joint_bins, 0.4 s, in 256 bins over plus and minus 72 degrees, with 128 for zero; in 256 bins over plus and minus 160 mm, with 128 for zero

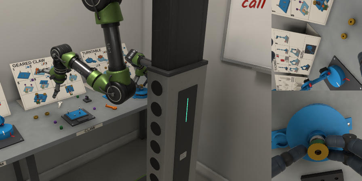R joints -5 -7 102 -40 -102 -83, 409 -266 63, 1 -1 -100, 15 99 -1, 25, tips 0 -22 130, 12 20 131, -12 20 131. L joints 19 -16 133 1 -100 -4, 464 341 232, 80 21 -56, -54 -14 -83, 126, tips 0 75 145, 12 -74 147, -12 -74 147. Torso joints 686. Base. Camera -733 751 692, 70 -59 -39, -65 -76 -1

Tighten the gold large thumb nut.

128 128 128 128 129 127 60 128 128 128 128 130 128 128 129 128 128 128 128 128 128 128 255 128 128 128 128 128 128 128 128 128 128 128 128 128
